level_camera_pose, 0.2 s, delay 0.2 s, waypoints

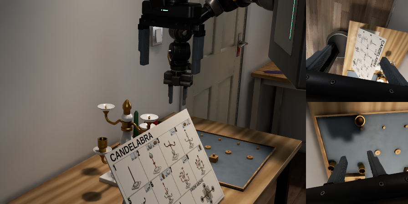R 116 553 1736, 0 100 0, 94 0 -34, 46. L 38 198 872, 0 100 0, -83 0 55, 110. Camera 1507, 1 31 95, 100 -3 0
R529638684500600500594500466046 L510550468500600500417500555110

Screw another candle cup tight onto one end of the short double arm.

R540656698500600500594500466046
